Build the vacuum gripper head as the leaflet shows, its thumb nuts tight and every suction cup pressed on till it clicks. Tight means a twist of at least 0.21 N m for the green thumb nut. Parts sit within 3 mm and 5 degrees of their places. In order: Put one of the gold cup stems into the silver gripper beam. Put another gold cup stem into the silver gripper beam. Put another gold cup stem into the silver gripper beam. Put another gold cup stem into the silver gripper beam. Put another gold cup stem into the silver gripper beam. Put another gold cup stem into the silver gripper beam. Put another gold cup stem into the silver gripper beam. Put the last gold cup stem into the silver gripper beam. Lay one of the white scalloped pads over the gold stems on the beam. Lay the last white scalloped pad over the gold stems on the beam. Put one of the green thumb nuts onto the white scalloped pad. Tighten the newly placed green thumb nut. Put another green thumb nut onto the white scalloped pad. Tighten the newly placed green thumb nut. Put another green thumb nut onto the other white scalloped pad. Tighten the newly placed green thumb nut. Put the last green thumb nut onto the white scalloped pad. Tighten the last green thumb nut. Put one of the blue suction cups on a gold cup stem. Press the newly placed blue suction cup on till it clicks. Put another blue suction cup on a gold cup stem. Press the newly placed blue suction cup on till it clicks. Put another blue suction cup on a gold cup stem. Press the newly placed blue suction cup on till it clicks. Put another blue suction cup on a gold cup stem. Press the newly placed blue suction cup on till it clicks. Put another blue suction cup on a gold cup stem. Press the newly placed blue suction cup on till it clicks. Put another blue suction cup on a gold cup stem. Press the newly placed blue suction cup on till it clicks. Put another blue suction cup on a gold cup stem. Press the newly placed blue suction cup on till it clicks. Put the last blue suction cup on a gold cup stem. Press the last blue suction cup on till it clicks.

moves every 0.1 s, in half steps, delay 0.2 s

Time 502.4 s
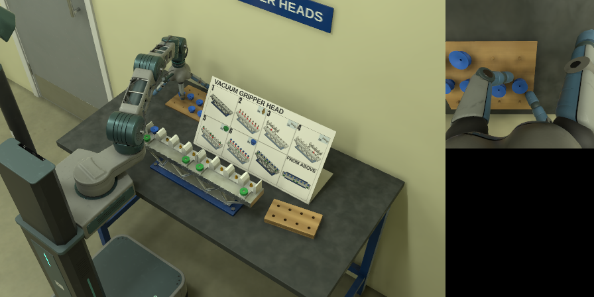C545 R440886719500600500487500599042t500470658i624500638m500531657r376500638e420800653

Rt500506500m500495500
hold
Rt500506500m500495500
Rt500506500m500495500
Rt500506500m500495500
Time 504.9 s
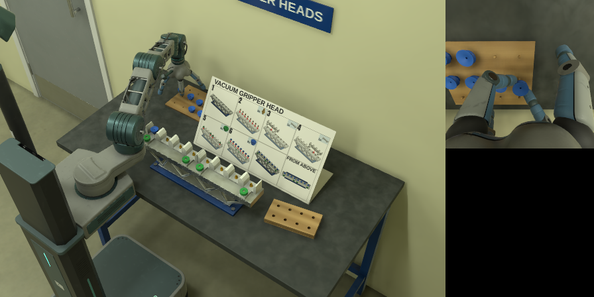C545 R440880719500600500487500599024t500480657i597500656m500523657r400500655e420797652

R495466483500506500500e502478480
R490458468500514500500
R484450448500520502500
R478440433500522502500t500510496m500485493
R476438426498524500500t500512494m500482491
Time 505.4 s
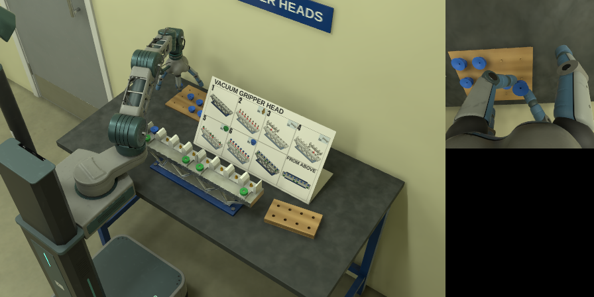C545 R439870714501600500494500600024t500480657i597500656m500523657r403500656e419791647

R474436424498526500500t500514493m500479489
R472436421498528502500t500515492m500477487
R475440418498528502500t500517491m500474485
R480448413498528502500t500518490m500471483
R488456406498530502500
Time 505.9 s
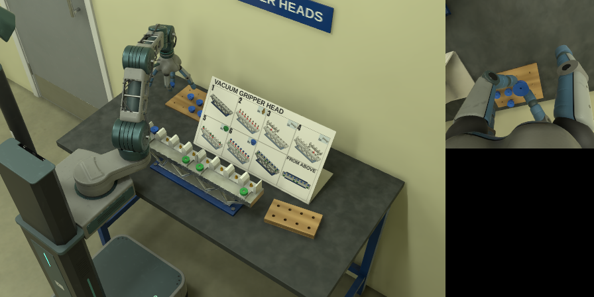C545 R432854694501600501517499598023t500480657i597500656m500522657r403500656e417772628

R493464401500534502500
R499472398500536502500
R503480399498534502500
R506484397498534502500
R506484397498534502500
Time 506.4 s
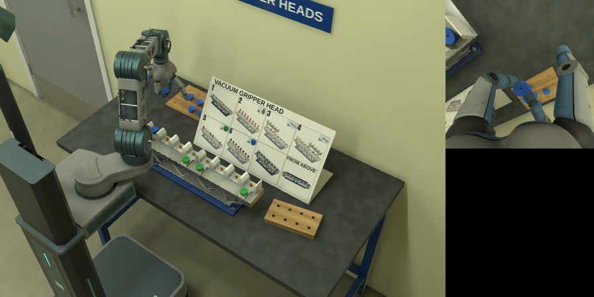C545 R430844669501600501545499589022t500481656i597500656m500522657r403500656e415761603

R508484396498534502500
R510486396498534502500
R510486396498534502500
R508484398498534500500e490500402
R506488405498532500500
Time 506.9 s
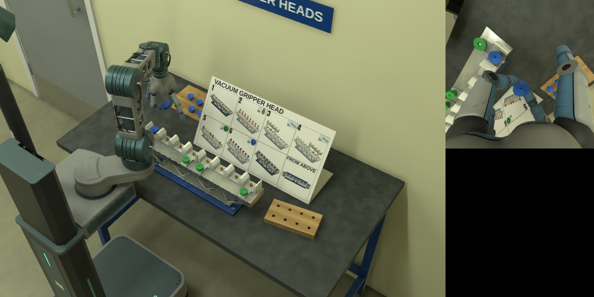C545 R432841642500600501570499572022t500481656i597500656m500522657r403500656e413756578

R506496416498530502500
R504510438500522502500
R501528462t500515493m500474485
R500540478t500513494m500477487r501500500
R500544490498500500500t500507498i499500500m500485493
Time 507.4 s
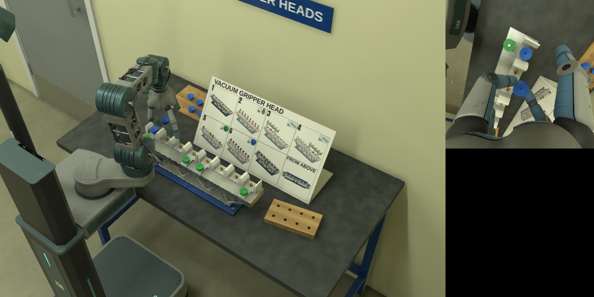C545 R433840621500600501585499552022t500481656i597500656m500522657r403500656e409757556

R501540494t500508497
R500534498t500511495i500500499m500482491
R500530498t500513493m500479489r499500500
R500530500t500508496m500487494
R500522500i501500500
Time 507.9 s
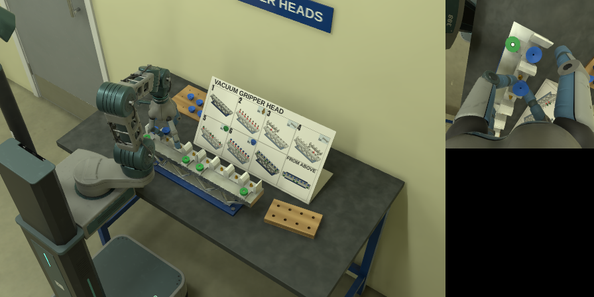C545 R433851619500600500585500552023t500480657i596500656m500522657r404500656e409757557

hold
hold
hold
R500500500
hold
hold
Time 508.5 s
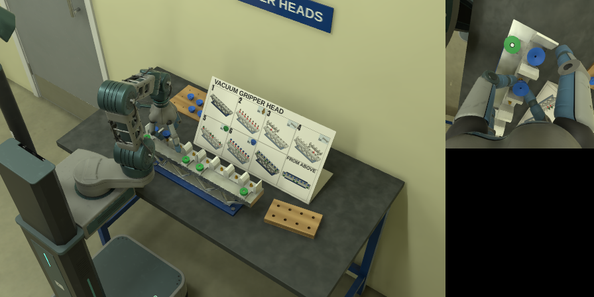C545 R433854619500600500585500552024t500480657i597500656m500522657r403500656e410757558

R500502500t500509496m500484492
R502504500t500510496
R502504500
R502504498
hold
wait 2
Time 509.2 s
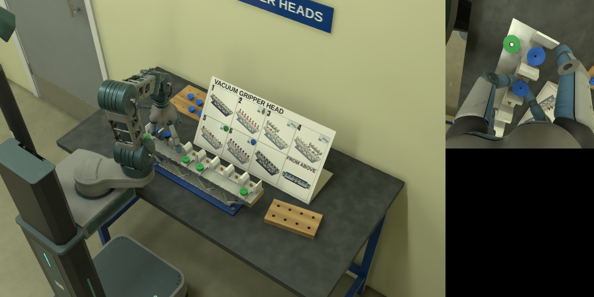C545 R433855619500600500585500552023t500480657i597500656m500522657r403500656e410757559

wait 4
R500504500
R500506500
R500506500
R500504500
R500504500
Rt500511495m500483492
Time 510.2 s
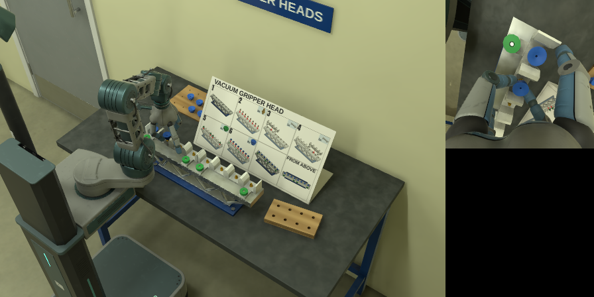C545 R433856619500600500585500552023t500480657i597500656m500522656r403500656e410757559

Rt500514493m500479489
Rt500516492m500476487
Rt500518490m500473484
Rt500520489m500470481
Rt500522488m500467479
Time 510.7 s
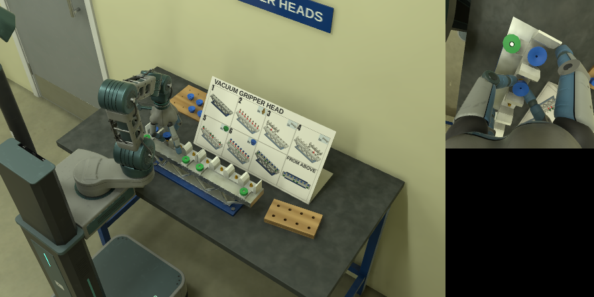C545 R433857619500600500585500552023t500480657i597500656m500522656r403500656e410757560

Rt500516492i499500501m500474485r501500500
Rt500511495i497500501m500482491r503500501
R500502500t500509497i498500501m500485493r502500501
R500504500t500509496i499500500r500500501
R500506500t500512494i502500499m500481490r499500499
R500508500t500515492m500478488
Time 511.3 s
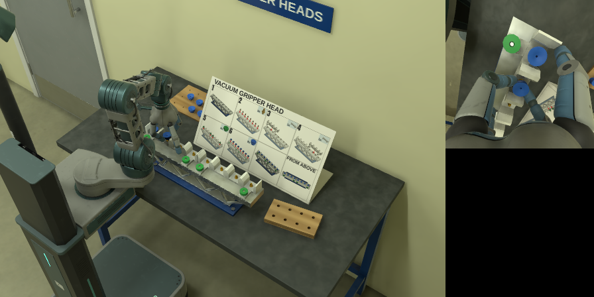C545 R433857618500600500585500552023t500480657i595500657m500522656r405500657e410757560

R500510500t500517492m500475486r499500499
R500510500t500518490m500472483
Rt500520489m500469481
Rt500521488m500468479
hold
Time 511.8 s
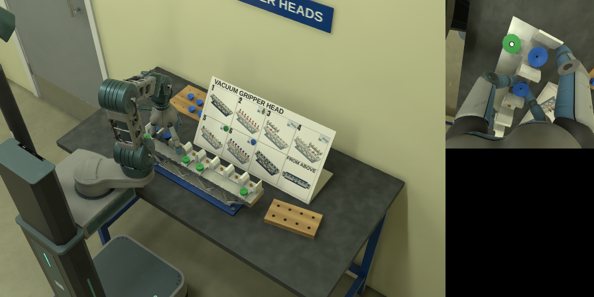C545 R433857618501600500585500552022t500480656i597500656m500521656r403500656e411756560

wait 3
R500504500
R500500500t500516492m500475486
R500500502t500505498m500491496
R499498504t500499500m500501500
R499494504t500497500m500503500
R499490504t500496500m500504500
R500484502
R500480502
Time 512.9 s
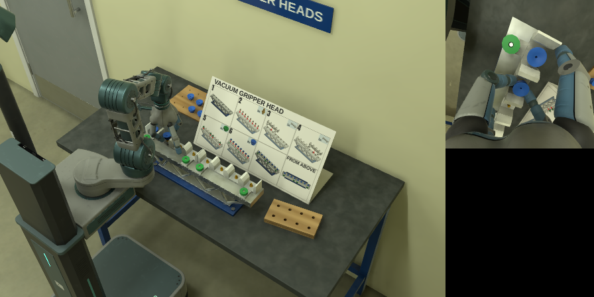C545 R433857619500600500585500552027t500478657i597500656m500524657r403500656e411757560

R500478500m500499500e504498489
R500480500t500503501i527500482m500497501r473500482
R500484498
R500490500t500504501m500497501
R500494502t500503500m500496500
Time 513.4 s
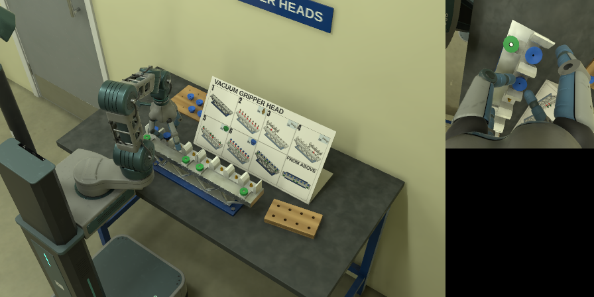C545 R433852619501600500585500552030t500476657i601500654m500525657r399500654e411756558

R500498500t500504498i503500498m500494498r497500498
Rt500512494i498500502m500483492r504500504
Rt500503499i501500500m500497499r500500501
Rt500507497i496500503m500490495r503500502
Rt500498503i502500499m500504504r497500498
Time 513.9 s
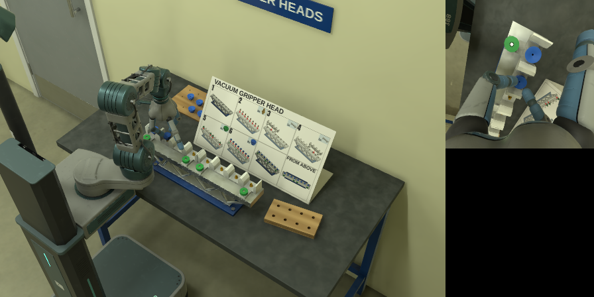C545 R433850619500600500585500552015t500483656i623500639m500517655r377500639e410756557

hold
Rt500499503m500504504
Rt500502501m500499502
Rt500504501m500497501
Rt500505500m500496500
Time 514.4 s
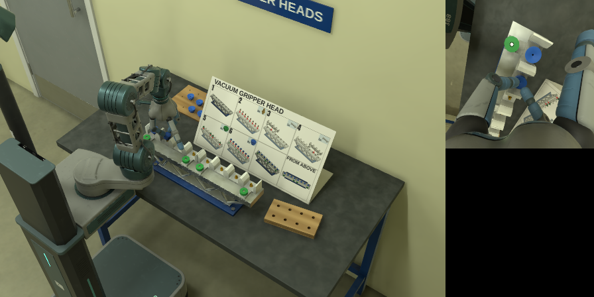C545 R433851619500600500585500552011t500486657i624500638m500516657r376500638e410756557

Rt500505500m500495500
Rt500505500m500495500
Rm500495500
Rt500501499
Rt500511494i498500502m500484491r502500502
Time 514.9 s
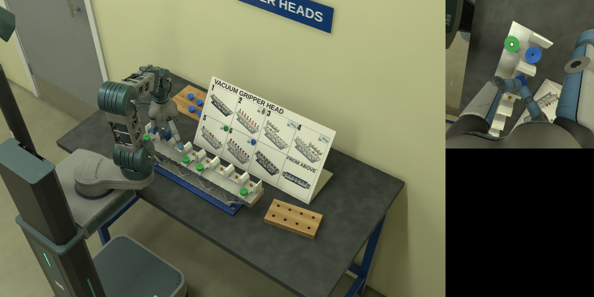C545 R433851619500600500585500552000t500492658i624500638m500510658r376500638e410756557

Rt500519488i495500505m500472481r505500505
Rt500524483i493500506m500466473r507500506
Rt500523484i493500506r507500506
R500502500i493500506m500467474r507500506
R500504500t500522485i493500505r507500505
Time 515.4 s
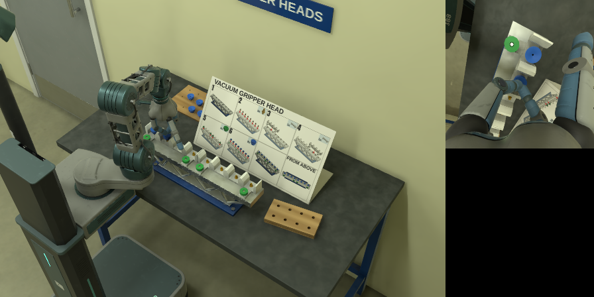C545 R433851619500600500585500552000t500495656i619500643m500508657r381500643e410756557

R500506500i494500505r507500505
R500506500i495500504
R500508500i494500504r506500504
R500508500i498500502r506500503
R500510500
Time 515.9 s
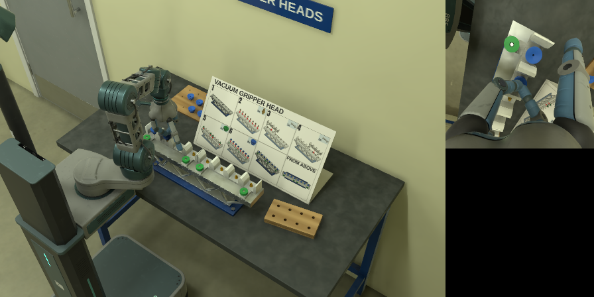C545 R433852619500600500585500552000t500495656i610500649m500507657r390500649e411756558

R500514500i499500500r504500502
R500518500i501500499r506500503
R498516500i500500499r507500503
R498520500i496500502
R500522500i494500504r504500502
